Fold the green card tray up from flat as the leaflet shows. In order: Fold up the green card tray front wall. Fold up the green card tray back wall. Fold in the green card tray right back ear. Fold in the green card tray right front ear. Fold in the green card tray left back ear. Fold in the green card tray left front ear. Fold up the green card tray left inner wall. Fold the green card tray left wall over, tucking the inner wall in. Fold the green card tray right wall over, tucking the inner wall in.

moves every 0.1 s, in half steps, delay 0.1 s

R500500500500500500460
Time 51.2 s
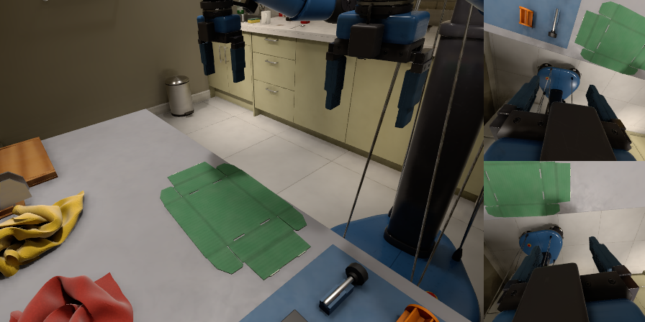C532 R487551427500600500430500571094e558517454 L543546350500600500430500571094e616510374

R509504495500494500460 L502502501
R520510489500486500460 L504506500
R534512482500478500500 L507510499
R546510477500470500460 L510514498
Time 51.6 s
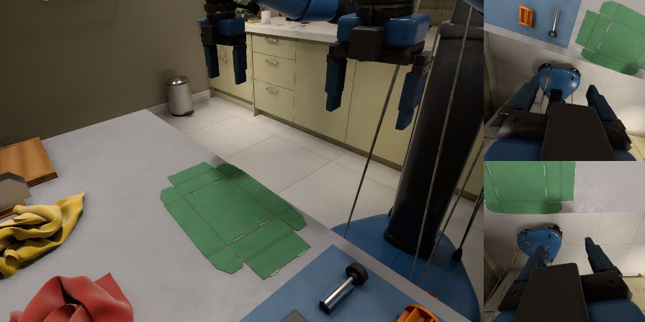C532 R491553424500600500423500564064e561518455 L544547350500600500430500571094e617510374

R552510473500466500460 L512518499
R552508471500466500460 L512518499
R552510471500466500465 L510516498
R552512471498464499500 L509518500
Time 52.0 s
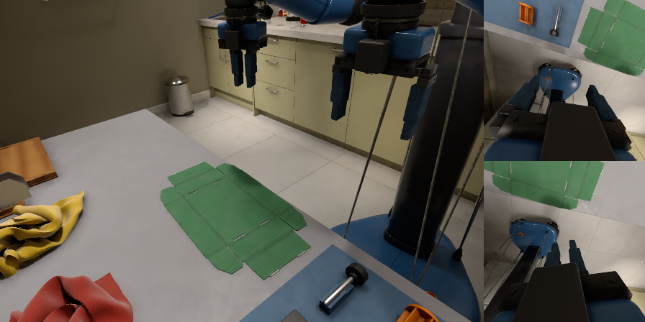C532 R503555418500600501409499542007e569520456 L546551350500600500430500571094e620512374

R552514473498464499500 L509518500498500499500
R552514473500466500500 L510518498
R554514472500466500500 L510516498
R552512471500464500500 L510516498
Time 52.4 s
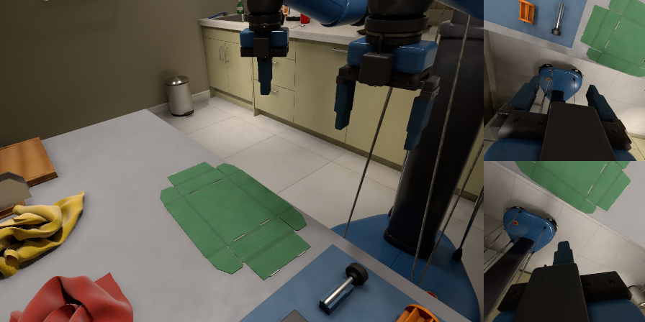C532 R514558412499600500401499516000e575520459 L548555350500600499430501571094e622513375

R552512473499464497500 L510518498
R552514473499464497500 L512520499
R552514471500466500500 L512518499
R552512471500466500500 L510516498
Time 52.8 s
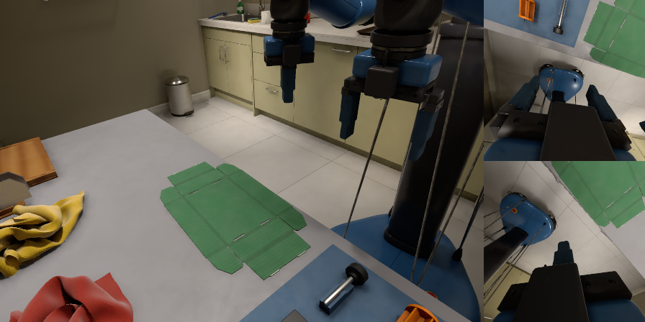C532 R526561405500600500401500489000e579521461 L550559349500600499430501571094e625514376

R552512473498464499500 L510518498
R552514473498464499500 L510518498
R552514471500466500500 L509518500
R552514471500466500500 L509516500498500499500
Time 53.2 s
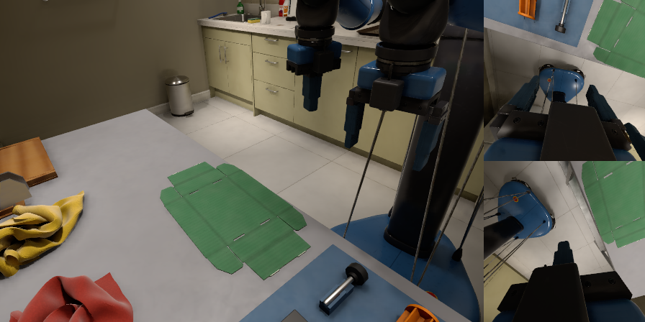C532 R537564399499600500407500462000e581521464 L552563349500600499430501571094e627515376

R552512473498466499500 L510516498
R552512473499464497500 L510518498
R546512475501468498500 L509516500
R536510479500476500500 L507512499
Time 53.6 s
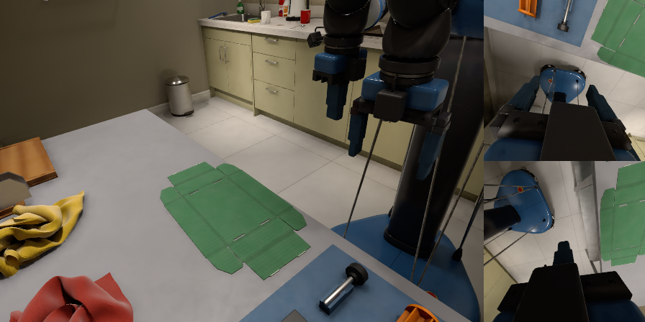C532 R548567393500600501420500440000e582521464 L554567348501600498430502571094e629516377

R523504488498486499500 L504506500
L502502501
hold
R500500500500500500500
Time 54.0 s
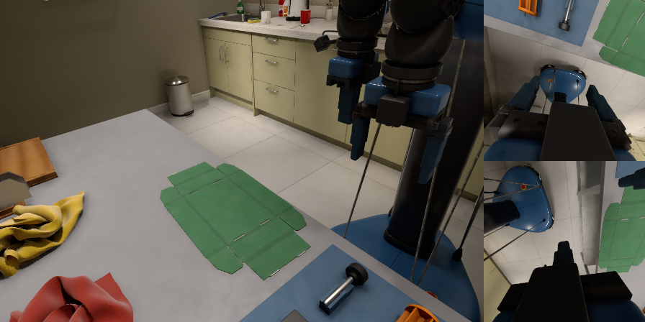C532 R551568391500600500424500435000e582521464 L555568348501600498430502571094e629516377

R500500500
hold
B502498499
B507493495
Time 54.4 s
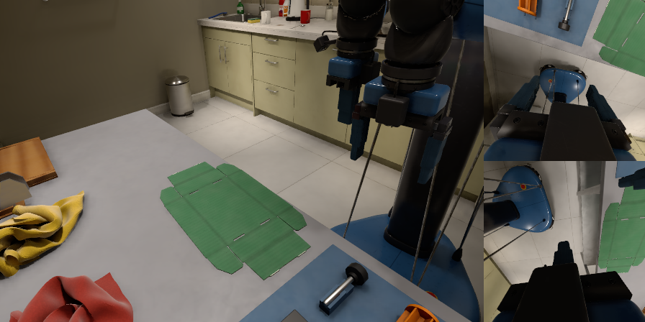C532 R551568391500600500424500435000e582521464 L555568348501600498430502571094e629516377

B514485491
L494502499501500498500 B521478487
B526472483
B530468480
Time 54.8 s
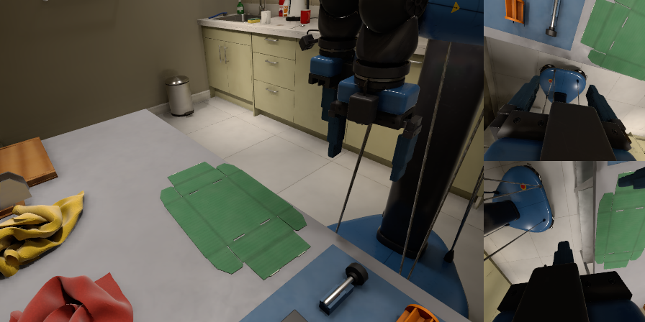C532 R537568395500600500422500438000e570521467 L539568352501600499432501574094e614516377

B533465479
B533464478
B532464478
B530467479
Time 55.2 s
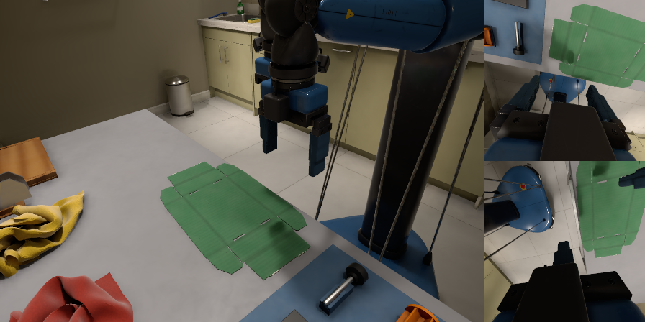C532 R515568402500600500418500442000e556521471 L515568358501600499437502578094e595516379

B527471482
B523476485
B517482489
B510489493
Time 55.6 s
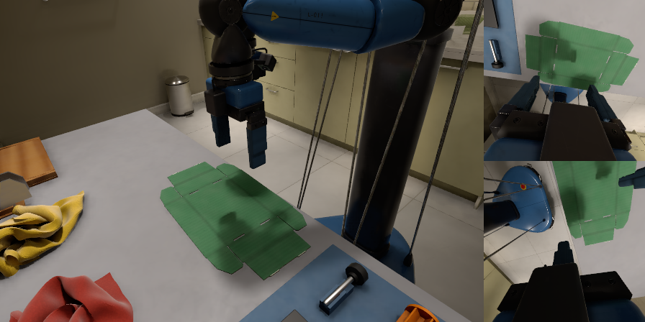C532 R495568410500600500415500447000e538521477 L492568366501600499441502581094e571516383

hold
hold
hold
hold
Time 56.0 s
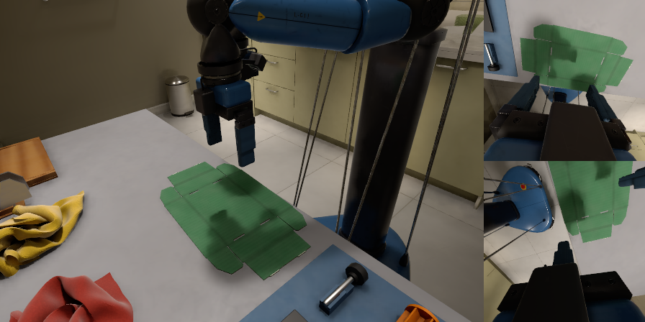C532 R495568410500600500415500447000e536521477 L492568367501600499442502581094e569516383

hold
hold
hold
hold
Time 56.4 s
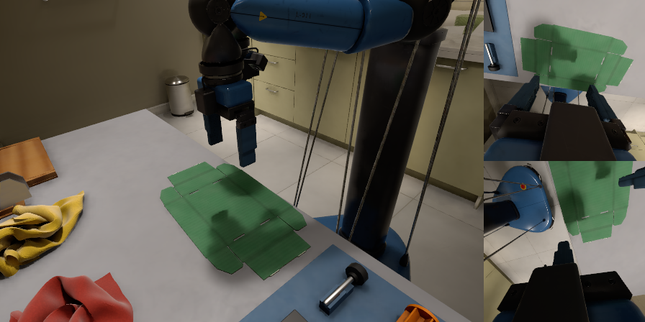C532 R494568410500600500415500447000e536521477 L491568367501600499442502581094e569516383

hold
hold
R500504500 L500504500
R500516500e500516500 L498516499e500516500
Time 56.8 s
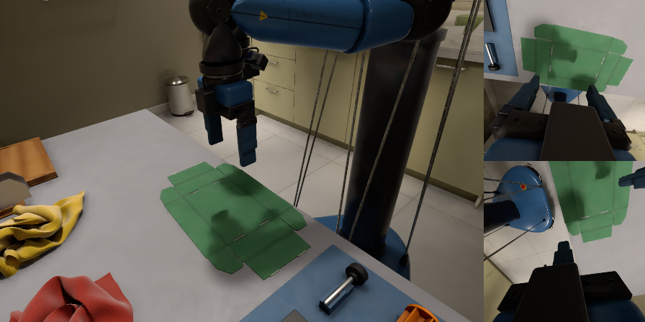C532 R495568410500600500415500447000e536521477 L492568367501600499442502581094e569516383

R499530502e500534500 L497530501e500534500
R497542501e500542500 L500542500e500544500
R498550499e500542500 L500550500e502542501
R501548498e500540500 L502548501e500542500
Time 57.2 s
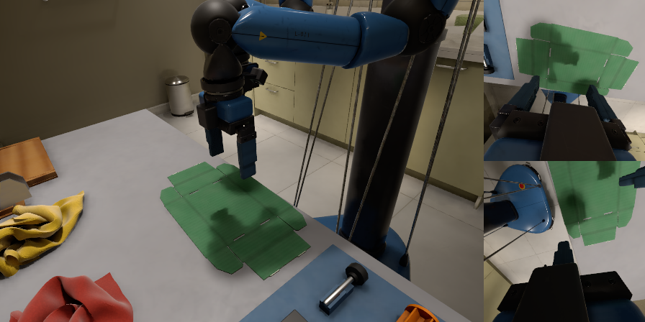C532 R494577410500600500415500447000e536529477 L492578367501600499442502581094e569524383

R503542499e500540500 L502542501e500540500
R502538501e500540500 L500538500e500540500
R499542502e500540500 L500542500e500540500
R500542500e500540500 L500540500e500540500
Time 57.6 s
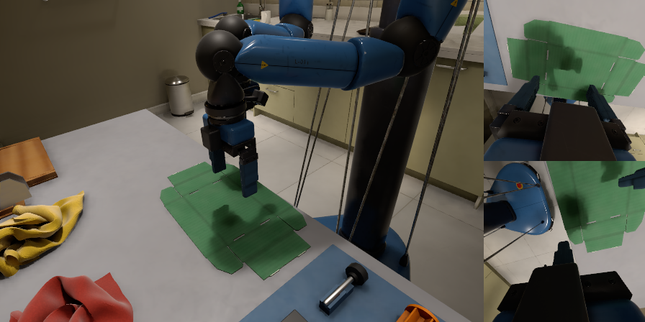C532 R495587410500600500415500447000e537538477 L492587367501600499442502581094e569533383

R500538500e500540500 L500538500e500540500
R500536500e500540500 L500536500e500540500
R500538500e500540500 L500538500e500540500
R502538501e500540500 L500538500e500540500
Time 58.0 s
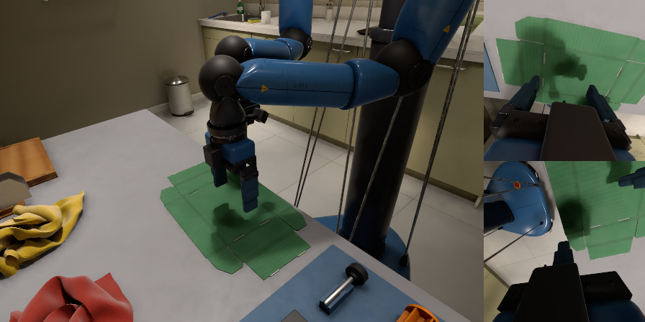C532 R495596410500600500415500447000e537547477 L492596367501600499442502581094e569542383

R500532500e500540500 L500532500e500540500
R500520500e499534497 L500520500e500534500
L500508500
hold
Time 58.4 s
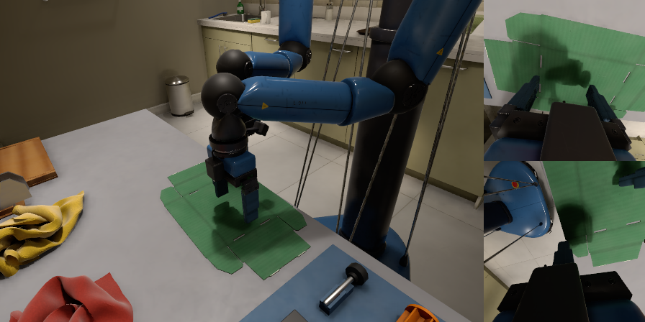C532 R495600410500600500415500447000e536554477 L492600367501600499442502581094e569548383

hold
hold
hold
L503518497
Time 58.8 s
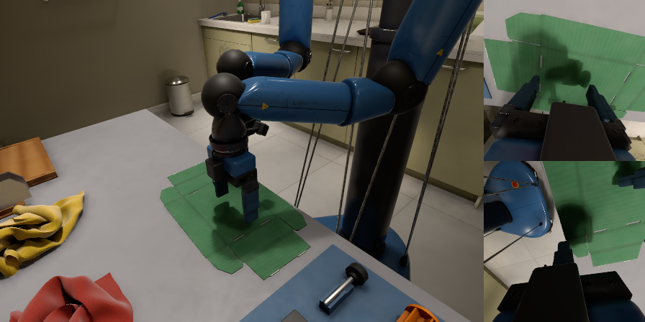C532 R495600410500600500415500447000e536553477 L492600367501600499442502581094e569548383

L506534496500498500500
R500502500 L506536496
R501504498 L503530499
R499504497 L499518502
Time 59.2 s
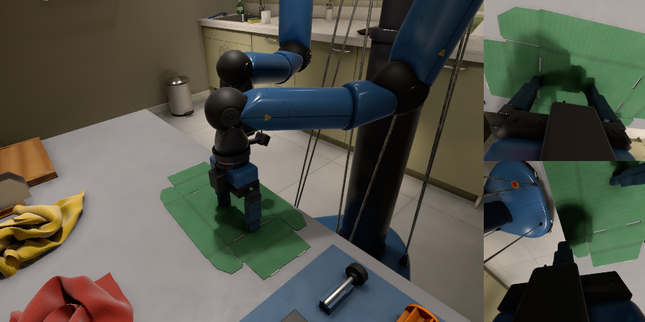C532 R495601410500600500415500447000e536553477 L492606366501600499441501581094e570548383

R499506497 L492516503
R495508496 L481514509
R494510495 L468516512
R494510495 L466516513
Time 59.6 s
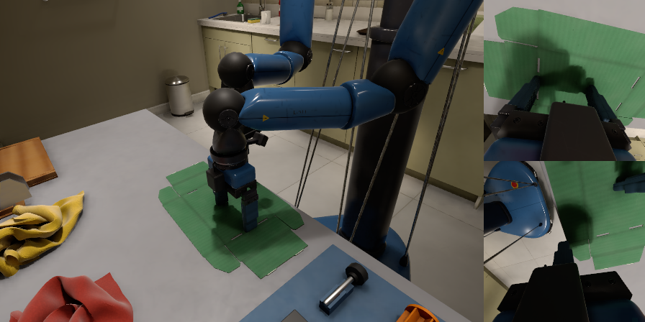C532 R495602409500600500415500447000e536553477 L489606368500600500441500581093e567547383

R495510498 L470516513
R497508497 L478516510
R497506497 L486516507
L492516503
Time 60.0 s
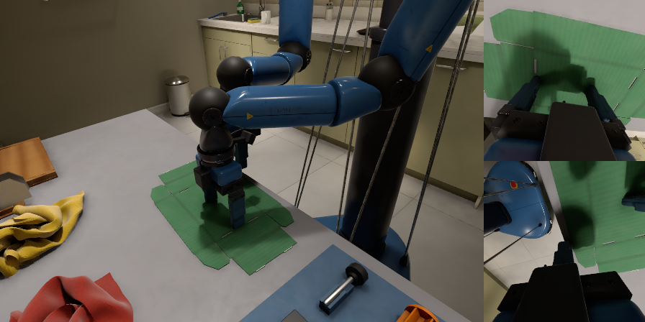C532 R494604409500600500415500447000e536553476 L484606370500600500441500581094e563546383

hold
hold
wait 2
R494502499
hold
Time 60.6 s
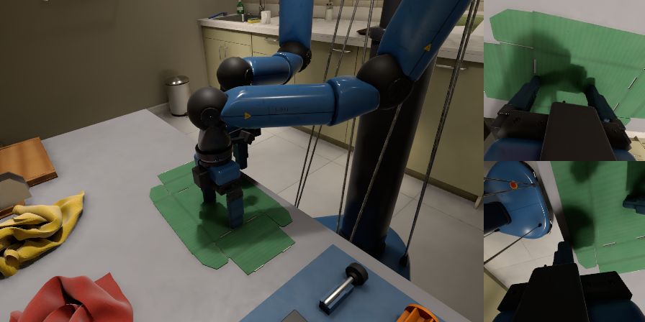C532 R494604409500600500415500447000e536553476 L484606370500600500441500581094e562545383

hold
hold
R502502496500498500500 L501504498
R505502494 L504494495
R505500494 L509492495
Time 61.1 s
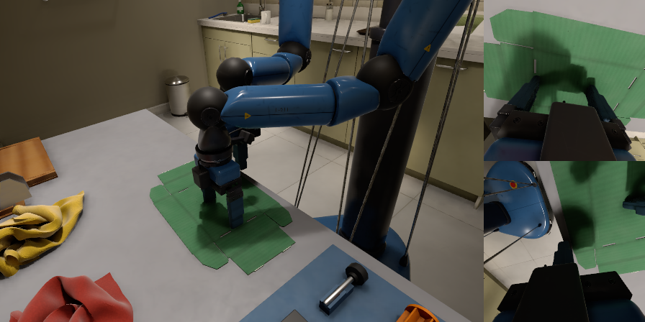C532 R494604408500600500415500447000e536553476 L484606369501600499441501581094e563546383

R506500496 L509496495498498499500
R503510497 L508508497
R499520497 L507518499
R497518497 L508524501
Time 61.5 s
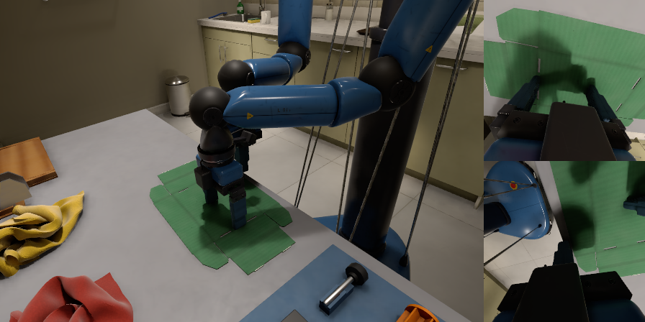C532 R495606407500600500415500447000e535553476 L485606369500600499440501580094e564546383

R495512496 L512532503
R492508494 L514534502
R487506490499500497500
R485504489487500490500
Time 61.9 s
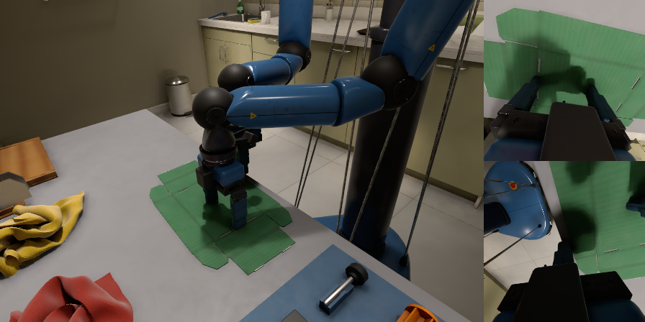C532 R494607407500600500415500447000e535553475 L485606369498600499440500580094e564546383

R488500492475498482500
R488498492470496480500
R489496491471494482500
R488494492479486493500
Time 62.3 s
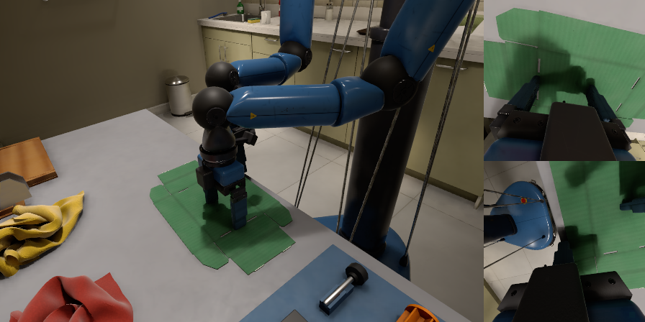C532 R494606407516597481417502444000e537553477 L485606369499600499440500580094e564546383

R485488493489480504500
R481476489499488506500
R475468482504502506500
R464470473505508504500
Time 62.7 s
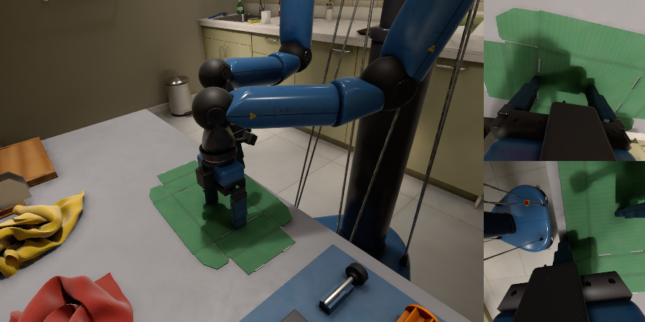C532 R492602406516597480422500437000e535553476 L485606369499600499440500580094e564546383

R455480464503508503500
R443494457
R438516453
R455524464
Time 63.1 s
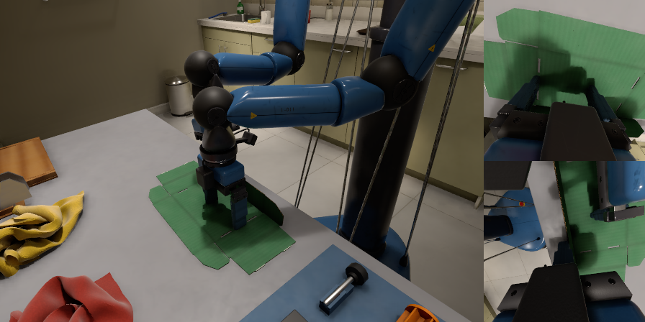C532 R482600398515597481420500440000e527552467 L485606369499600499439500580094e564546383

R472526479
R485516489
hold
hold
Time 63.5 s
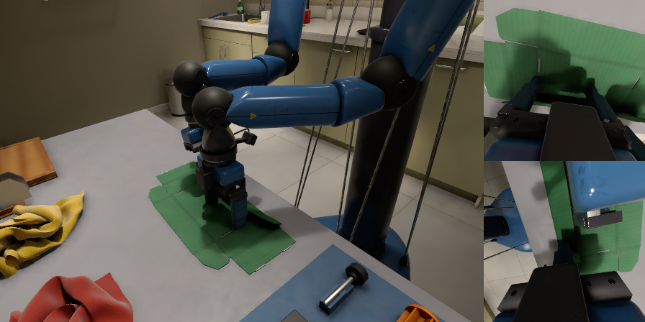C532 R480602396515597481420500440000e525552465 L485606369498600498439500580094e564546383

hold
hold
hold
hold
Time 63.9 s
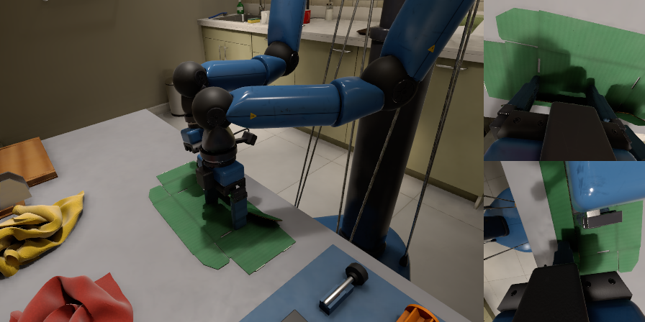C532 R479602396515597481420500440000e525552465 L485606369499600499439500580094e564546383

hold
R497480501
R498454505498498499500
R481448494 L513534501
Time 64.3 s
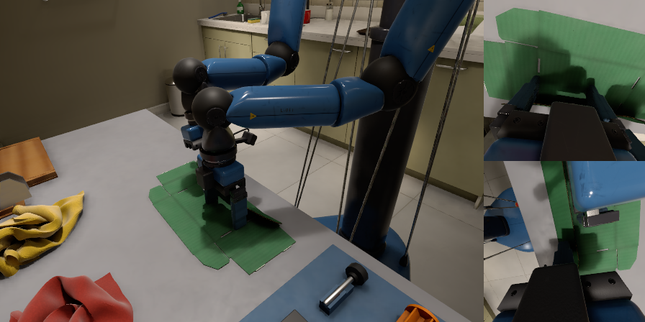C532 R480599397514597481420500440000e525552465 L485606369499600499439500580094e564546383

R459458475
R434476455 L511534500
R419494442502498501500 L509534500
R414506433506498505500 L507534499
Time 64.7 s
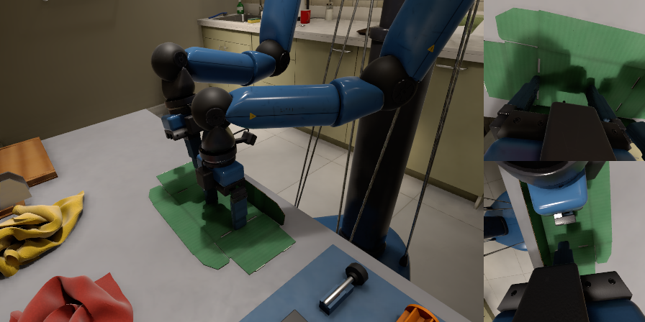C532 R467592389515597481421500439000e514548455 L485606369499600499439500580094e564546383

R416514432513496510500 L506534496
R424530435517494516500
R431544439519492517500
R445552447518494514500
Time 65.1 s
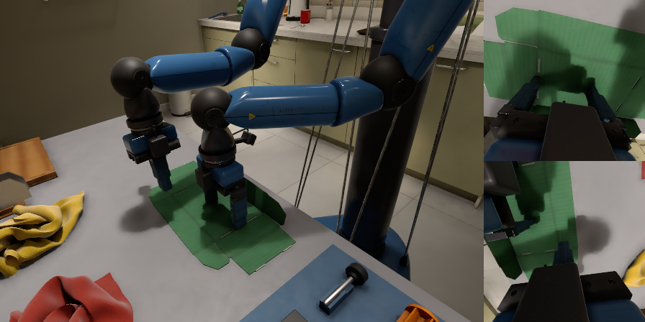C532 R451598375506600493423500436000e500536438 L485606369500600499439500580094e564546383

R457552459514496513500
R479546479509496509500
R497536497
R506524505
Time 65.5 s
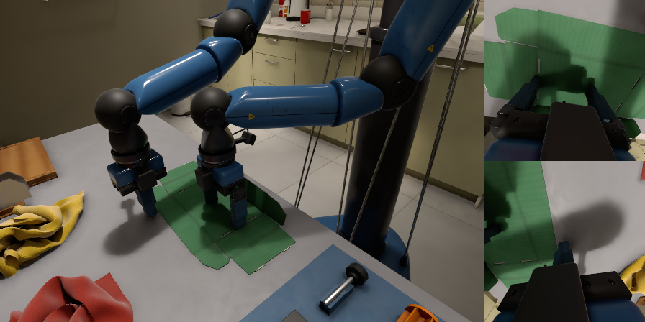C532 R446606370500600500425501434000e495528429 L485606369500600499439500580094e564546383

R508510506498500499500
R507504503489500491500
R504500502478500481500
R504498502473502477500
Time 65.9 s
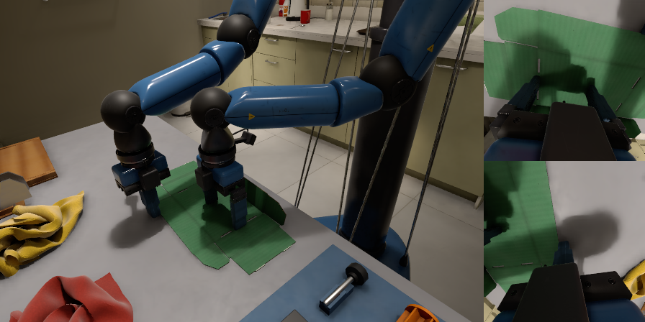C532 R447607371504600493425498434000e496531432 L485606369500600500439500580094e564546383

R505498502476506476500
R503496503487514481500
R502494505499520488500
R507484508506512496500
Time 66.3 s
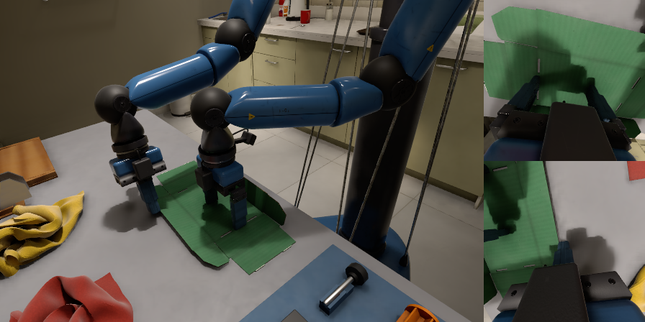C532 R447605371516596477420499441000e495533438 L485606369500600500440500580094e564546383

R516474514508500501500
R526476520505494502500
R536486527502492501500
R547502536
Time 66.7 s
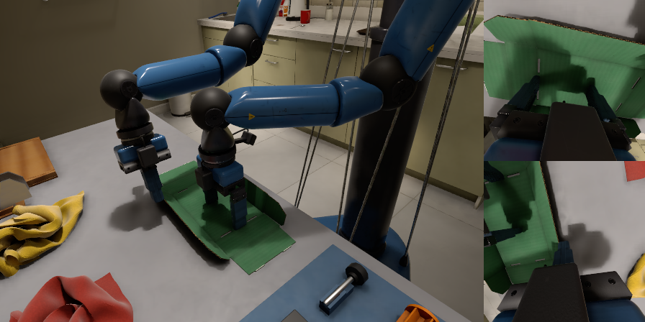C532 R451598374513597479419498441000e499537441 L485606369500600500440500580094e564546383

R554520542
R541528531
R525532518
R512526508
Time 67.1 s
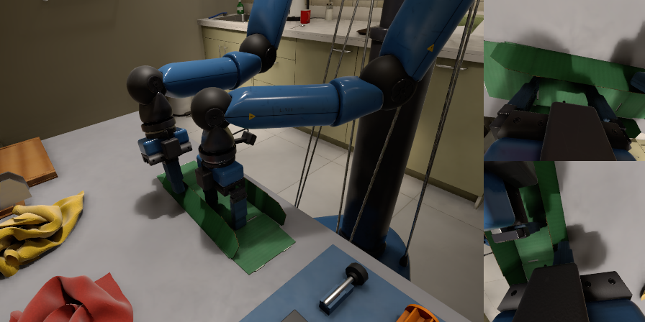C532 R461601382514597480420499440000e509545450 L485606369500600499440500580094e564546383

hold
hold
hold
hold
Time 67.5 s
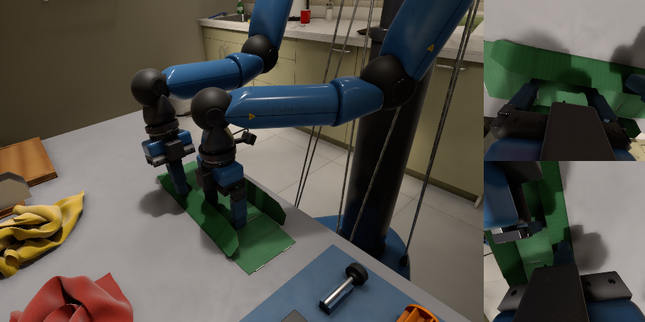C532 R461602382514597480420499440000e509545450 L485606369500600499440500580094e564546383

hold
hold
hold
hold
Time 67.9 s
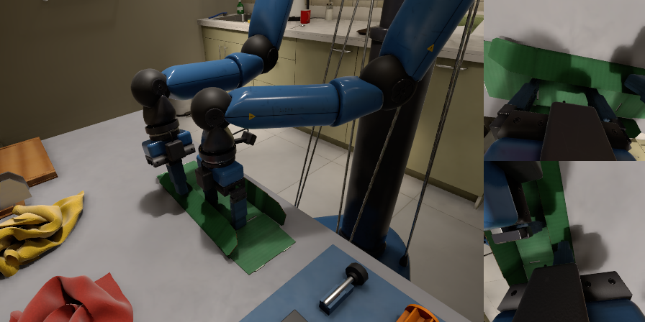C532 R461602382514597480420499440000e509545450 L485606369500600499440500580094e564546383

R466498498509500504500
R432490496517500510500
R410498499520500513500 L507534499
R410512506521500516500 L509534500
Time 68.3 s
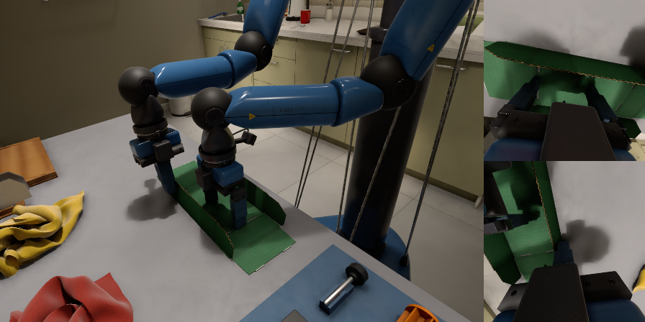C532 R450600383507599490420500440000e502540444 L485606369500600499440500580094e564546383

R433524527518500513500
R466526546513500510500
R509516552
R544502544
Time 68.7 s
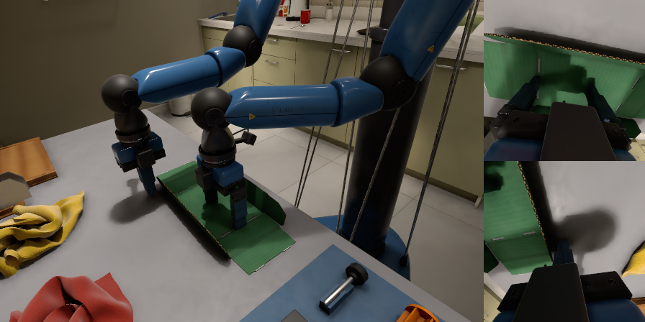C532 R441604390500600499420500440000e499538442 L485606369500600499440500580094e564546383

R564490518
R575488490
R568500469
R550514461
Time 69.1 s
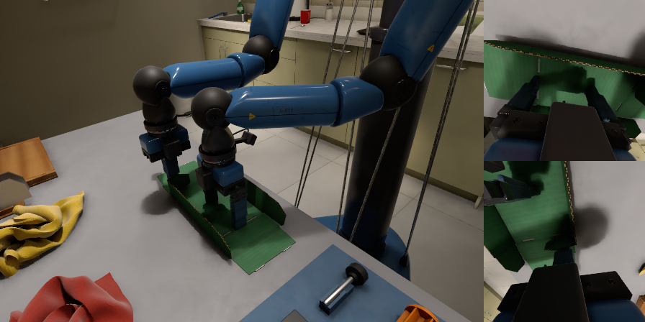C532 R458602391499600499420499440000e512546450 L485606369499600499440500580094e564546383

R518522460
R490522465501500498500
R486522478
hold
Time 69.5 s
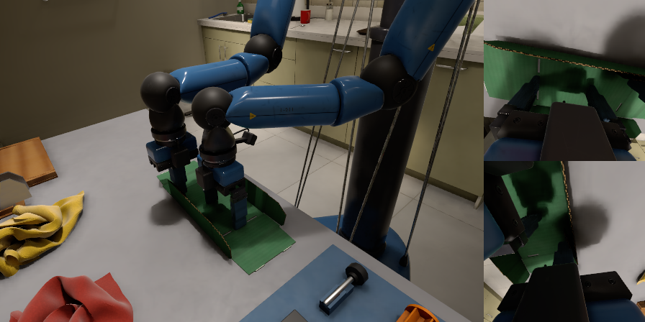C532 R459603385499600499420498440000e510544446 L485606369499600499440500580094e564546383

hold
R501520503
R506518525
R509516554
